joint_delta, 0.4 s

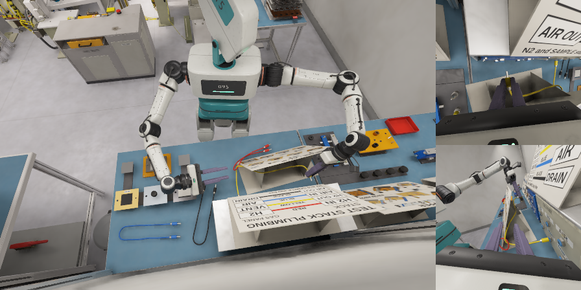R joints 63 24 -59 62 136 -81 -54, 495 22 198, -33 92 -22, 85 19 -49, 30. L joints 122 77 -122 89 114 -76 26, 473 422 171, 18 -33 -93, 28 -88 37, 14. Torso joints 366. Base. Camera 801 13 1060, -46 -3 -89, -5 100 -1

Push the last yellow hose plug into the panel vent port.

R501503501503501499502500 L473421502467536526485486 T498 B500500537
